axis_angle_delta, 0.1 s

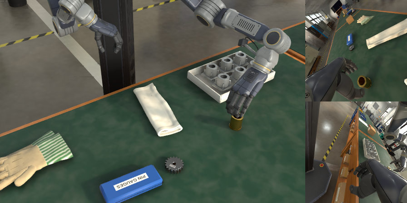R 220 84 133, 1 1 -100, -44 90 0, 32, tips 15 23 124, 21 70 125, 4 70 125, -12 71 121, -27 72 109. L 424 594 91, 0 0 -100, -78 62 0, 60, tips 15 -9 124, 21 -84 126, 4 -84 125, -12 -85 122, -28 -87 109. Camera 1316 491 797, -76 -16 -63, -21 98 0

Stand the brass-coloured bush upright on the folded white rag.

right position: -0.1 -0.8 0.0; rotation: -0.30 0.95 0.05 0.6; gripper: 3.2; thumb: 0.0 -0.1 0.0; index: 0.0 0.0 0.0; middle: 0.0 0.0 0.0; ring: 0.0 0.0 0.0; little: 0.0 0.0 0.0
left position: 0.1 0.1 -0.6; rotation: 0.91 -0.27 -0.31 0.3; gripper: 6.0; thumb: 0.0 -0.1 0.0; index: 0.0 0.1 0.0; middle: 0.0 0.1 0.0; ring: 0.0 0.0 0.0; little: 0.0 0.0 0.0
